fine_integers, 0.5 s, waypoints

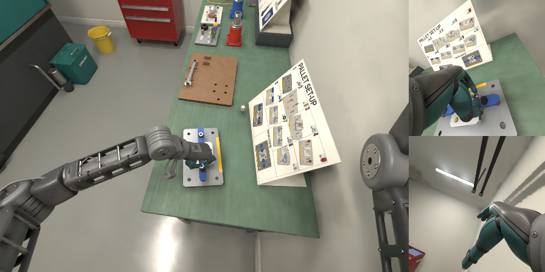R 605 -151 1692, 90 23 -37, 38 -1 92, 96, tips 15 -12 123, 21 106 124, 4 106 125, -13 107 122. L 447 41 991, -5 -2 -100, -42 91 0, 5, tips 17 -32 107, 18 -60 107, 6 -45 64, -10 -42 57. Base. Head 6 60. Camera 226 7 1597, 49 5 -87, 11 -99 0
60452,-15094,169208,14218,16452,12110,9600,1495,-1204,12306,2111,10568,12423,395,10636,12531,-1254,10672,12162,44668,4129,99071,6588,-30131,199,530,1686,-3197,10694,1817,-5975,10737,646,-4478,6401,-1011,-4224,5706,0,0,0,1102,10501

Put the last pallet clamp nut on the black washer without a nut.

60449,-15105,169216,14216,16452,12108,9600,1492,-1200,12307,2112,10562,12425,393,10631,12533,-1256,10666,12164,44742,3881,97436,6460,-30166,202,0,1786,-3496,10494,1918,-5575,10637,647,-4480,6393,-1006,-4143,5760,0,0,0,1098,10501
